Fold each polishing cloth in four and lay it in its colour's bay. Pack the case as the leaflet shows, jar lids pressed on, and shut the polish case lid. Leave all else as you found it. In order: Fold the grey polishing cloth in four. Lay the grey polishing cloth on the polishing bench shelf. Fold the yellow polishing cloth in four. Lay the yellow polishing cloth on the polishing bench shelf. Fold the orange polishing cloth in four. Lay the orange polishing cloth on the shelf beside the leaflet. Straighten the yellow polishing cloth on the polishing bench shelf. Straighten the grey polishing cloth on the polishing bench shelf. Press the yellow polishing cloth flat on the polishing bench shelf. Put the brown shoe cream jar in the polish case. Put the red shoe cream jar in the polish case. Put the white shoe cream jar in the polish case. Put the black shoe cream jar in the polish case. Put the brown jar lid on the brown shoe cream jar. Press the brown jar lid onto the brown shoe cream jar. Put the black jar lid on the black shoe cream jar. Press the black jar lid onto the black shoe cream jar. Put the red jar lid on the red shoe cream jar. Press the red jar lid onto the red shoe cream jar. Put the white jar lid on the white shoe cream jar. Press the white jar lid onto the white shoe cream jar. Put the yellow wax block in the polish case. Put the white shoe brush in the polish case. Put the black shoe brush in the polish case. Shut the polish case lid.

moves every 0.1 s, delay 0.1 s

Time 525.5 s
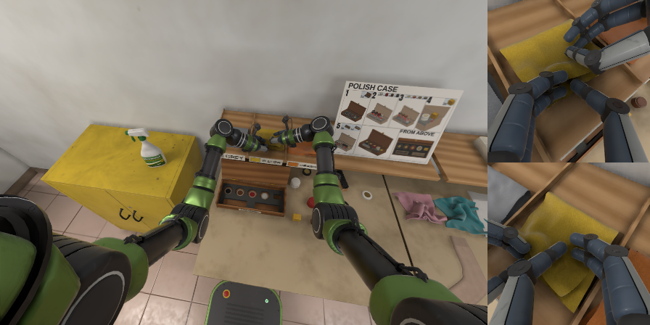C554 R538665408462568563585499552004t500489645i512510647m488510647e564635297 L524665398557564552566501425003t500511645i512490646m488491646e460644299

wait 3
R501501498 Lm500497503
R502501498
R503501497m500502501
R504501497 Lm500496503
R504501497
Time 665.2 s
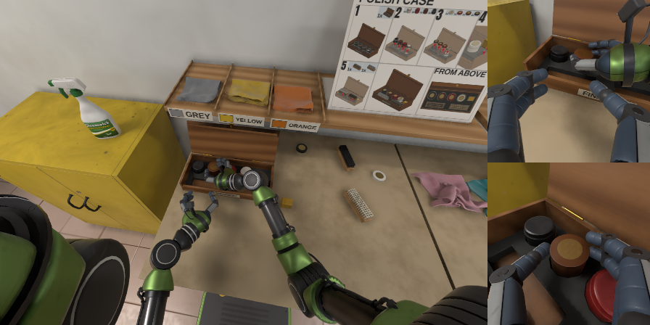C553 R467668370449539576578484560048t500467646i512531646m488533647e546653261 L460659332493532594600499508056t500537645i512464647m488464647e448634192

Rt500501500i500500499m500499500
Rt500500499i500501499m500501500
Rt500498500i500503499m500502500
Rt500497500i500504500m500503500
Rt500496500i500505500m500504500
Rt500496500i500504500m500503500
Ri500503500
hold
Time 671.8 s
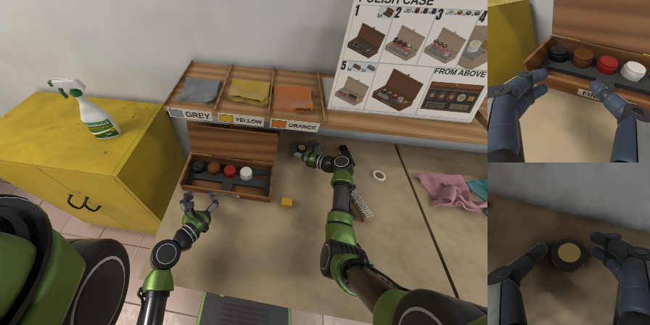C553 R570674406489539591597484518058t500462646i512536646m488537647e568647276 L460659332492532594600500508056t500537645i512464647m488464647e448634192

R499505501
R499504500
hold
hold
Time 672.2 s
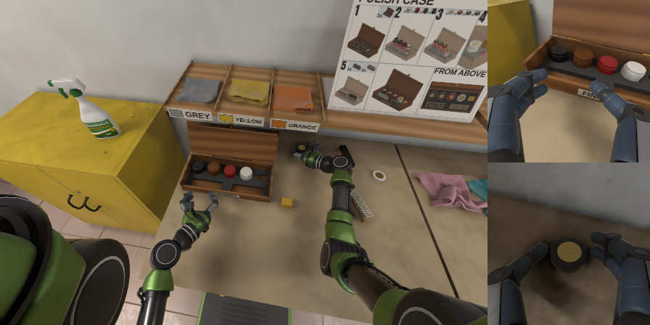C553 R570676407489539591597484518058t500462646i512536646m488537647e568647276 L460659332492532594600500508056t500537645i512464647m488464647e448634192

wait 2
Rt500505500i500496501m500495500
hold
Ri500496500m500495500
Rt500504499i500497499
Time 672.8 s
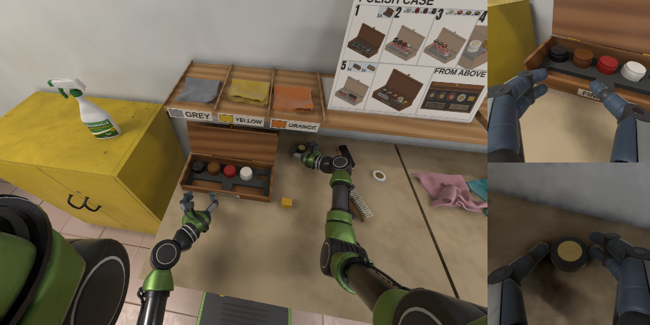C553 R570677407489539591597484518052t500465646i512534647m488535647e568647276 L460659332492532594600500508056t500537645i512464647m488464647e448634192

Rt500506499i500496499m500495499
hold
Rt500505499i500496500m500494499
hold
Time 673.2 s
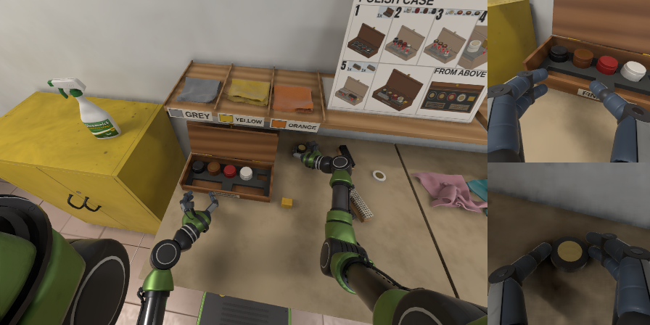C553 R570677407489539591597484518047t500468645i512530646m488534647e568647276 L460659332492532594600500508056t500537645i512464647m488464647e448634192

Rt500503499i500499500m500495499
Rt500501500i500501500m500496499
Ri500502500
R500501500t500501500m500497499
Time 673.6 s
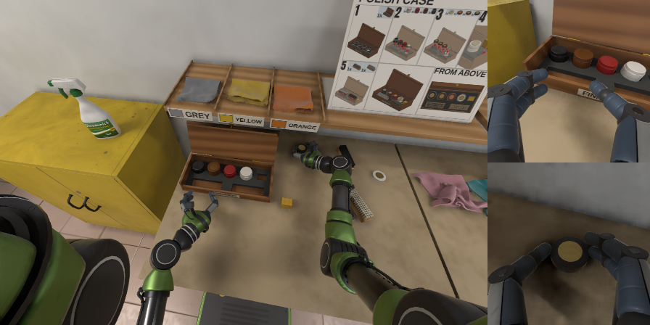C553 R570677407489539591597484518046t500468645i512528646m488534647e568647276 L460659332492532594600500508056t500537645i512464647m488464647e448634192

Rt500501500i500502500m500497500
R499502500
Rt500503500i500500501m500496500
Rt500504499i500498500m500495499
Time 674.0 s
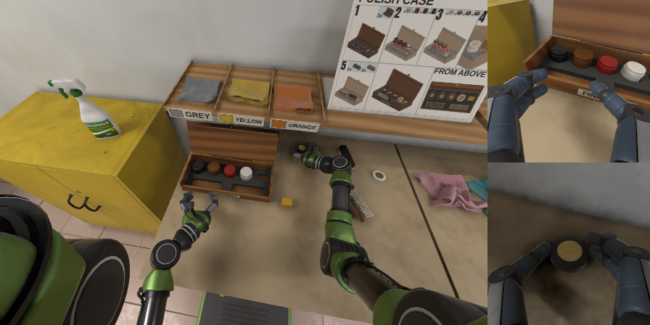C553 R570677407489539591597484518048t500467645i512530646m488534646e568647277 L460659332492532594600499508056t500537645i512464647m488464647e448634192

Rm500494499
R500501500t500503500m500495500
Rt500502500i500501500m500496500
Rt500501500
hold
R500500499m500497499
R500498499t500501500i500501500
R500496498
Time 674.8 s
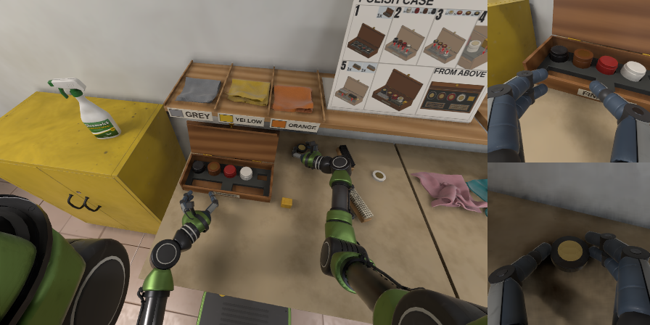C553 R570677407489539591597484518047t500468645i512529646m488534647e568647277 L460659332492532594600499508056t500537645i512464647m488464647e448635192

R500493498m500496500
R500491497t500503500i500499500m500495500
R499489497
R499490497
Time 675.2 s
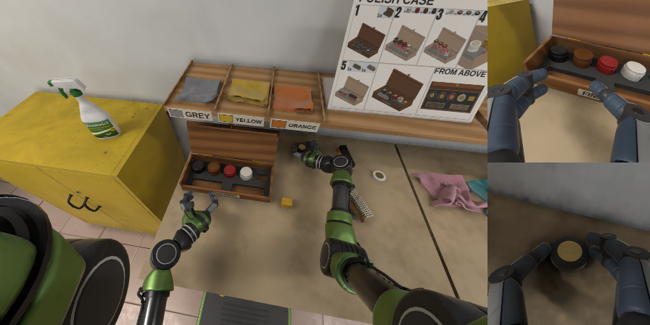C553 R570675406489539591597484518047t500467645i512530646m488534647e568647276 L460659332492532594600500508056t500537645i512464647m488464647e448634192

R499491497
Rt500502499m500496499
Ri500501500m500497499
Rt500501500
